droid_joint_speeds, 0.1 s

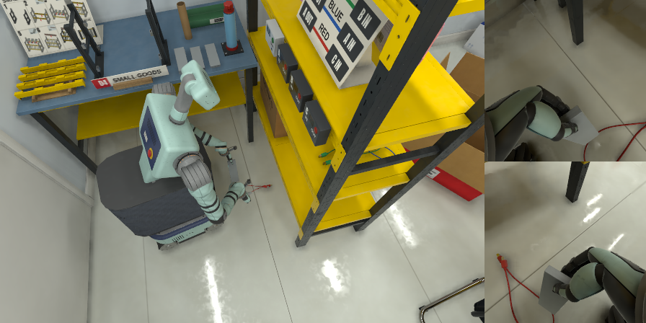R joints 30 21 -45 72 162 59 -45, 417 -131 205, 25 57 -78, 11 -82 -56, 9, tips 13 29 104, 17 50 105, 4 50 105. L joints 29 17 -36 72 164 64 -62, 419 130 208, 15 -57 -81, -10 -82 56, 9, tips 12 -27 104, 17 -49 105, 3 -50 106. Torso joints 6. Base. Camera 179 -793 1829, 16 48 -86, 92 -39 -5

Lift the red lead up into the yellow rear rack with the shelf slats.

[-0.02, 0.01, 0.00, 0.04, -0.02, 0.01, 0.01, 1.00, 0.000, 0.000, 0.000, 0.000, 0.000, 0.000, 0.000, 0.000, 0.000, -0.02, 0.01, 0.00, 0.04, -0.02, 0.02, 0.01, 1.00, 0.000, 0.000, 0.000, 0.000, 0.000, 0.000, 0.000, 0.000, 0.000, 0.000, 0.246, 0.044, -0.17]
